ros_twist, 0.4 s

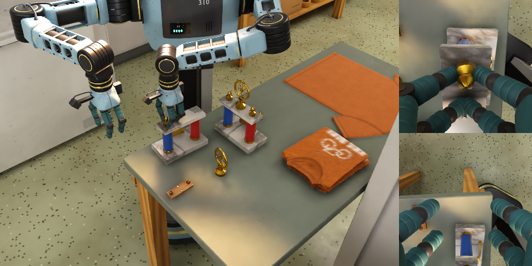R 437 -281 240, 0 0 -100, -87 -49 0, 49, tips 19 -33 131, 19 33 131, -19 32 131, -19 -32 131. L 334 -101 153, 0 0 -100, -88 -47 0, 10, tips 19 13 130, 19 -13 130, -19 -4 130, -19 3 131. Base. Camera 1320 -154 985, -73 11 -67, 15 99 0

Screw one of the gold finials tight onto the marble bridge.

right_twist: {linear: {x: 0.000, y: 0.000, z: 0.000}, angular: {x: 0.00, y: 0.00, z: 0.00}}
right_gripper: {position: 0.050}
right_thumb: {thumb_x: 0.000, thumb_y: 0.000, thumb_z: 0.000}
right_index: {index_x: 0.000, index_y: 0.000, index_z: 0.000}
right_middle: {middle_x: 0.000, middle_y: 0.000, middle_z: 0.000}
right_ring: {ring_x: 0.000, ring_y: 0.000, ring_z: 0.000}
left_twist: {linear: {x: 0.015, y: 0.004, z: 0.000}, angular: {x: -0.01, y: 0.00, z: -0.74}}
left_gripper: {position: 0.000}
left_thumb: {thumb_x: 0.000, thumb_y: 0.000, thumb_z: 0.000}
left_index: {index_x: 0.000, index_y: 0.000, index_z: 0.000}
left_middle: {middle_x: 0.000, middle_y: 0.000, middle_z: 0.000}
left_ring: {ring_x: 0.000, ring_y: 0.000, ring_z: 0.000}
cmd_vel: {linear: {x: 0.000, y: 0.000}, angular: {z: 0.000}}
